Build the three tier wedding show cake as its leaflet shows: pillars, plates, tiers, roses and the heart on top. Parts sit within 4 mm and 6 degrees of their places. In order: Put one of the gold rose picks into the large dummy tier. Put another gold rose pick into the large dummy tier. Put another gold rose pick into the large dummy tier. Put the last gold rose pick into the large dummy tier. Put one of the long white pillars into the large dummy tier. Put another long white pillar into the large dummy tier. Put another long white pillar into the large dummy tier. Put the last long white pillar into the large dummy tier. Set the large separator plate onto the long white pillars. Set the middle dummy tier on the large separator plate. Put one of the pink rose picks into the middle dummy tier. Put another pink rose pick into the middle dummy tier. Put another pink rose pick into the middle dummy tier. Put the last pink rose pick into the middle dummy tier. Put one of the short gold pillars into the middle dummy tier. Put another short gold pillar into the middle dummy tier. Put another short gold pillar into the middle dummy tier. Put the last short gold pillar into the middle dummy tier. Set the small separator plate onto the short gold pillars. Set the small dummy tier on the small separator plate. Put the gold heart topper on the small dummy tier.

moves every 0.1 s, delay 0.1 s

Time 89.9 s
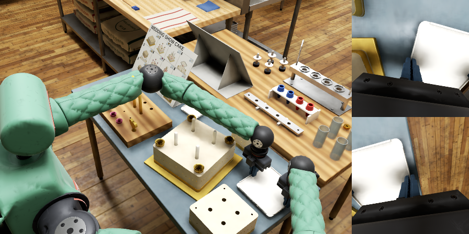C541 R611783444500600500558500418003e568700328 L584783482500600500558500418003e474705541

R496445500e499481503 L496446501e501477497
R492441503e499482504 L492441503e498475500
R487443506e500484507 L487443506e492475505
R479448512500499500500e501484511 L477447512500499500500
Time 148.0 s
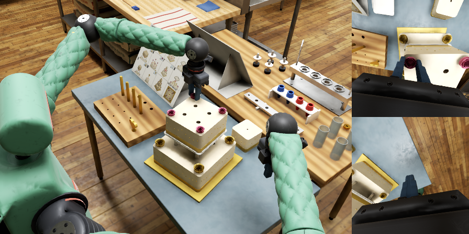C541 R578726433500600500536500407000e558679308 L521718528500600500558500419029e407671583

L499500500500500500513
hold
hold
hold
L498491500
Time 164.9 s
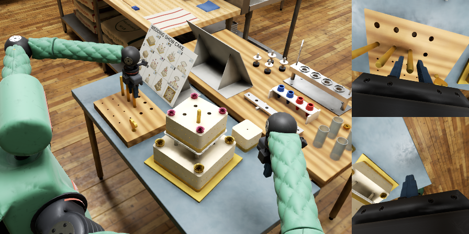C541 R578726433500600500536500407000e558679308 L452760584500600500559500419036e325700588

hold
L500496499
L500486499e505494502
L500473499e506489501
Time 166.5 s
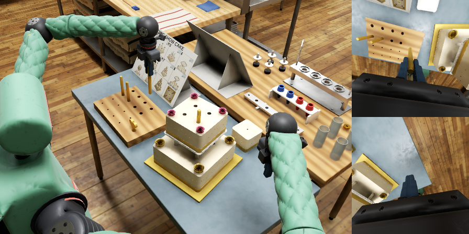C541 R578726433500600500536500407000e558679308 L478711559499600500559501419014e360676591

L535470464e551478494
L535470464e552479492
L535470464e551480490
L535470464e551479487
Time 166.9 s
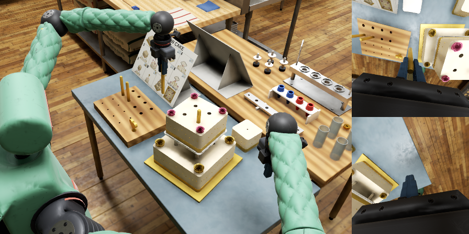C541 R578726433500600500536500407000e558679308 L491701546500600500559500419014e374668589

L535470465e550479485
L535470465e550478482
L535470465e549480480
L534470464e548481478
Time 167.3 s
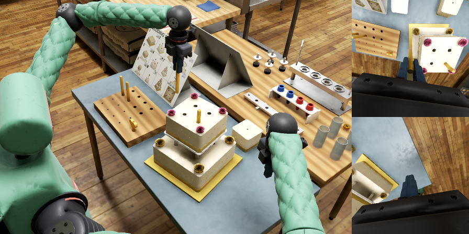C541 R579726433500600500536500407000e558679308 L506689532499600500559501419014e393659583

L534471465e547482477
L534471465e547482474
L536475464e548485472
L535486465e547491473
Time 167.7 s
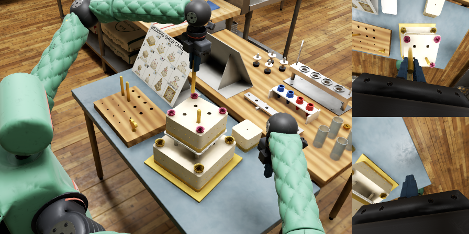C541 R579726433500600500536500407000e558679308 L523676515499600500559500419014e415648570

L531507469e541501480
L522527477e532511489
L511535488
L503528496
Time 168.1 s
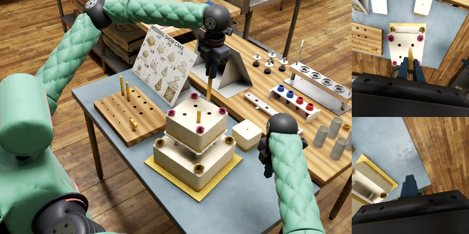C541 R579726433500600500536500407000e558679308 L534679504499600500559501419014e425647565

L499515499
hold
hold
hold
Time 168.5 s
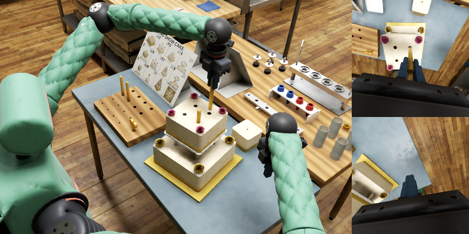C541 R578726433500600500536500407000e558679308 L535687503500600500559500419014e427651566

hold
L498499501
L497499502
L496499502
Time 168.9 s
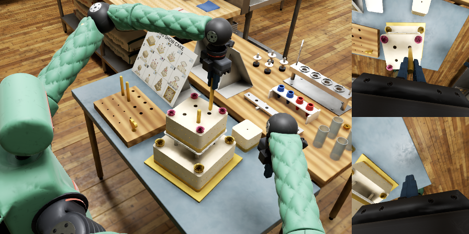C541 R579726433500600500536500407000e558679308 L535687503500600500559500419014e427651566

hold
L498499501
hold
hold
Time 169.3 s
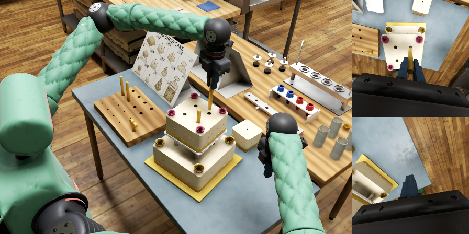C541 R578726433500600500536500407000e558679308 L535688504500600500559500419014e427651567

L498505500
L497512500500500499500
L498514500
L498512500
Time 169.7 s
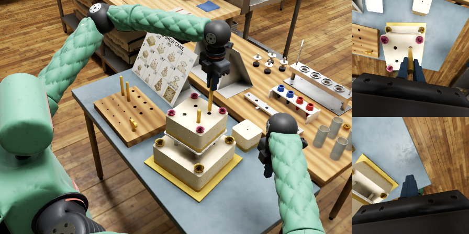C541 R579726433500600500536500407000e558679308 L535690504500600500559500419014e427653567

L498514500e506508501
L498518500e506510501
L498526500e507515503
L499534500e508520504
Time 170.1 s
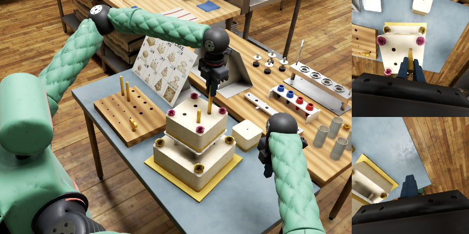C541 R579726433500600500536500407000e558679308 L535697504500600500559500419014e426655569

L499535501e508520504
L498532501e507519504
L498522500e506515503
L498515499e507511501
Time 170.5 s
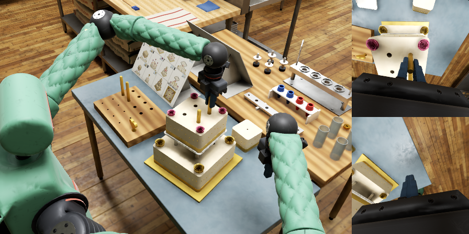C541 R579726433500600500536500407000e558679308 L535712504500600500559500419014e427662571

L498506500
hold
hold
hold
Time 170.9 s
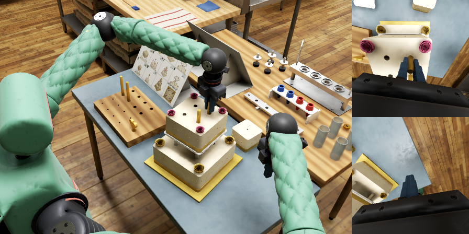C541 R578726433500600500536500407000e558679308 L535715504501600500559500419014e427663572

L499500500500500500522
hold
hold
hold
L498491500
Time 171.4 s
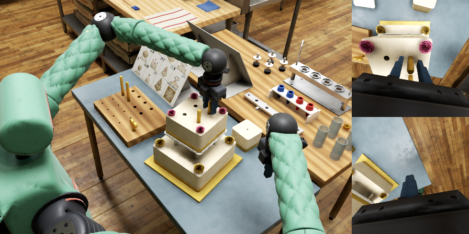C541 R579726433500600500536500407000e558679308 L535715504500600500559500419036e428663571

L498479500
L495466504
L489458509e492486498
L479466520e481491506
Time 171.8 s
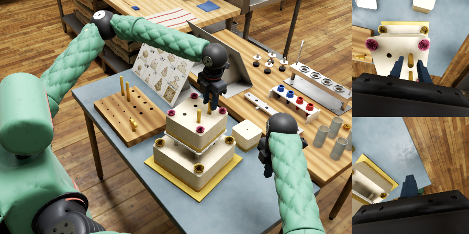C541 R579726433500600500536500407000e558679308 L534709504500600500559500419036e427661571

L468488531e469504517
L460508540e461515524
L458516542e459519524
L459517541e459518521
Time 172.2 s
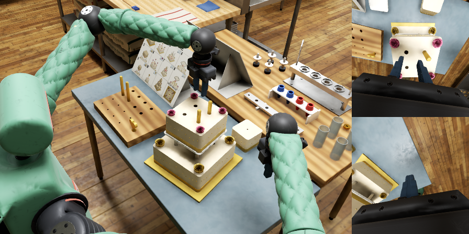C541 R578726433500600500536500407000e558679308 L521703517501600500559500419036e408661580

L460517539
L459516539
L459515540
L459515541e455519513
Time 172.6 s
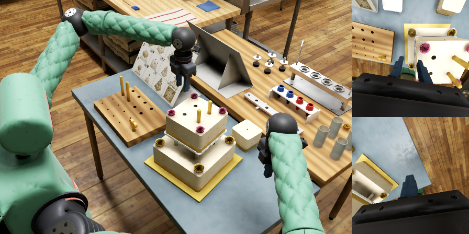C541 R579726433500600500536500407000e558679308 L507710532501600500559500419036e393667586

L459517541e455519511
L459516540e455519509
L460516539e456520507
L460516539e456520505
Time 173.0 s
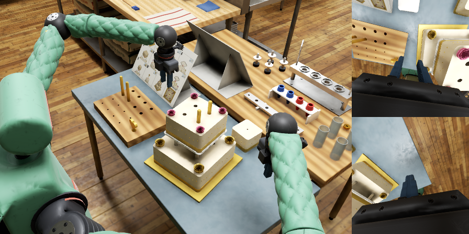C541 R578726433500600500536500407000e558679308 L491717548501600500559500419036e372674591

L460516539e457521503
L460516540e458520501
L460516539e459520499
L460516539e460518497
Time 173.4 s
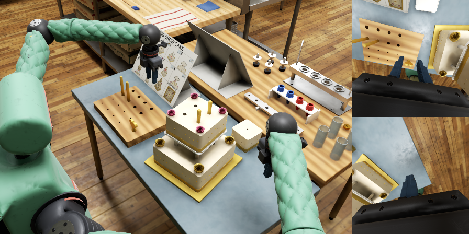C541 R578726433500600500536500407000e558679308 L474724565501600500559500419036e351683592

L460516539e462516495
L460516540
L459516540
L462519537
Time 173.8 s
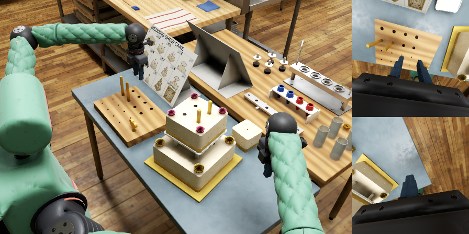C541 R578726433500600500536500407000e558679308 L458731581501600500559500419036e332690589

L465525534500500501500
L474527525
L485527514
L495519504
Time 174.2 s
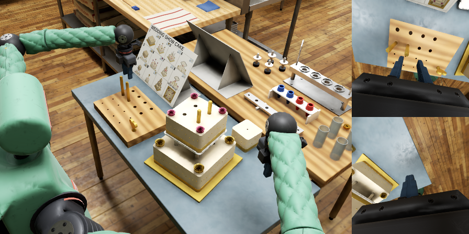C541 R578726433500600500536500407000e558679308 L444741595500600499559500419036e318697586

hold
L500500499
hold
hold
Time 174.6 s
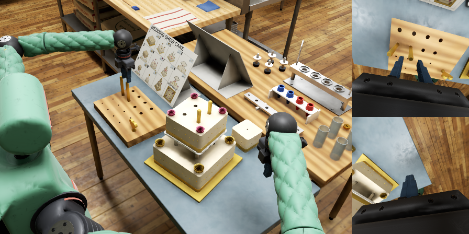C541 R578726433500600500536500407000e558679308 L443747597500600500558500419036e317699585

hold
hold
L501498497
L502497496
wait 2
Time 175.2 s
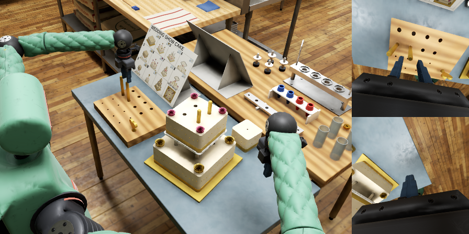C541 R578726433500600500536500407000e558679308 L443747596500600500558500419036e317699586

hold
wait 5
L499508499e503497501
L498518499
L498524500
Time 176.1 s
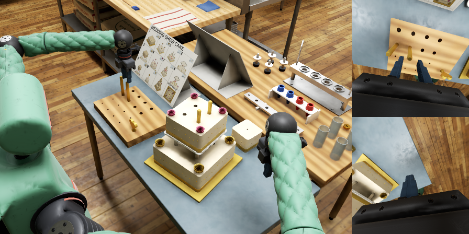C541 R578726433500600500536500407000e558679308 L443748596500600500558500419036e317698585

L499526499
L499522499
L500514499
L500506499
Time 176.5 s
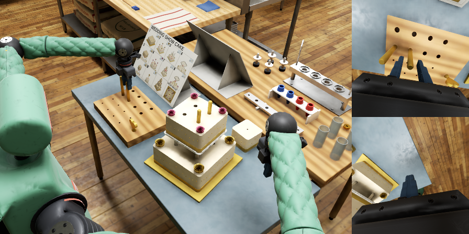C541 R578726433500600500536500407000e558680308 L443758596500600500558500419036e317700585

hold
hold
L500498499500500499464
hold
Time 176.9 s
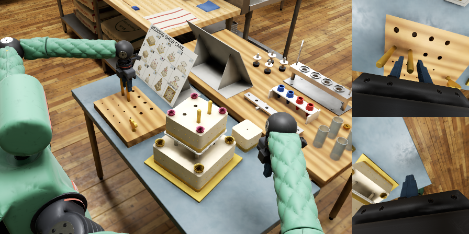C541 R578726433500600500536500407000e558680308 L443760596500600500558500419036e317701585

L499499499500500500500
hold
L500497498
L500486498
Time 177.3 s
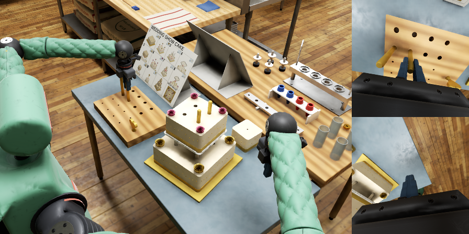C541 R578726433500600500536500407000e558680308 L443760596500600500558500419014e316701585

L500473498
L501457496
L505449492
L512449482e519482506
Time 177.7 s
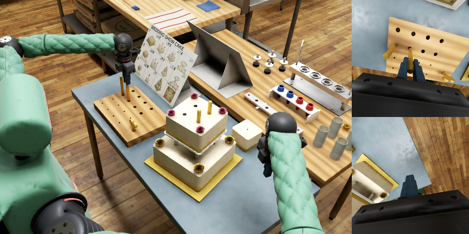C541 R578726433500600500536500407000e558680308 L443748596501600500559500419014e317700585

L520455472
L526464463
L528471459
L529471457
